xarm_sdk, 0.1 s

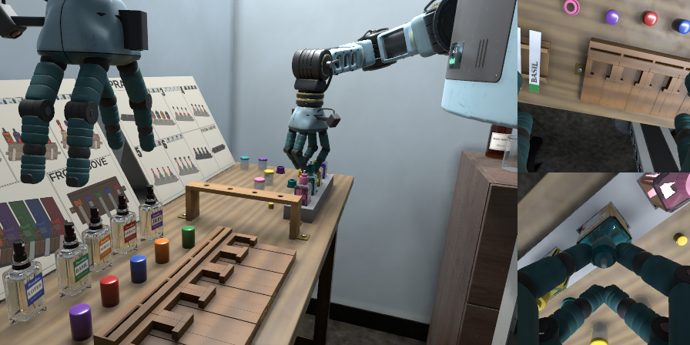R 344 -239 89, 0 0 -100, 76 65 0, 13, tips 18 -14 130, 19 15 131, -19 6 130, -19 -5 131. L 539 284 220, 0 0 -100, 0 -100 0, 112, tips 19 66 131, 19 -66 131, -19 -66 131, -19 66 131. Base. Camera 349 613 301, 11 -96 -27, -99 -13 4
right.set_servo_cartesian([343.6, -238.8, 89.3, -179.8, 0.0, 130.3])
right.set_gripper_position(99)
right.move_thumb(18.4, -14.4, 130.5)
right.move_index(18.6, 14.9, 130.8)
right.move_middle(-18.6, 5.7, 130.3)
right.move_ring(-18.6, -5.3, 130.7)
left.set_servo_cartesian([538.6, 283.8, 219.6, -179.9, 0.1, 0.0])
left.set_gripper_position(850)
left.move_thumb(18.6, 66.1, 131.0)
left.move_index(18.6, -66.1, 131.0)
left.move_middle(-18.6, -66.1, 131.0)
left.move_ring(-18.6, 66.1, 131.0)
base.move(0.0, 0.0, 0.0)

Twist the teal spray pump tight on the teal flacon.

right.set_servo_cartesian([342.5, -239.8, 89.8, -179.7, 0.0, 128.3])
right.set_gripper_position(0)
right.move_thumb(18.4, -2.1, 125.1)
right.move_index(18.6, -4.7, 122.1)
right.move_middle(-18.6, -11.3, 120.4)
right.move_ring(-18.6, 12.5, 120.6)
left.set_servo_cartesian([538.4, 283.9, 219.6, -180.0, 0.1, 0.0])
base.move(-0.1, 0.0, 0.0)
